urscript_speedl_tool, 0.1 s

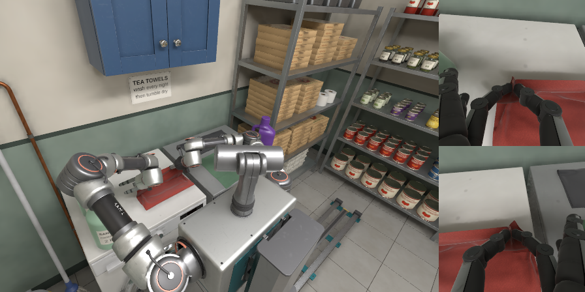R -182 836 994, -48 67 56, 76 -1 65, 0, tips 0 -11 146, 23 89 140, 0 6 148, -23 81 143. L -340 837 847, -48 68 56, 76 1 65, 0, tips 0 11 146, 23 -88 140, 0 -6 148, -23 -79 144. Base. Camera 932, 5 56 82, 100 -8 0

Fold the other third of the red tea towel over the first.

speedl(in_tool([-0.105, 0.008, -0.083, 0.01, 0.68, 0.01]), a=5) # right
rq_move(255) # right
set_thumb([0.000, 0.000, 0.000]) # right
set_index([0.000, 0.000, 0.000]) # right
set_middle([0.000, 0.000, 0.000]) # right
set_ring([0.000, -0.012, 0.010]) # right
speedl(in_tool([-0.102, 0.007, -0.082, -0.04, 0.66, 0.01]), a=5) # left
rq_move(255) # left
set_thumb([0.000, -0.010, -0.005]) # left
set_index([0.000, 0.028, 0.013]) # left
set_middle([0.000, 0.020, -0.015]) # left
set_ring([0.000, 0.000, 0.000]) # left
set_base([0.000, 0.000, 0.00])
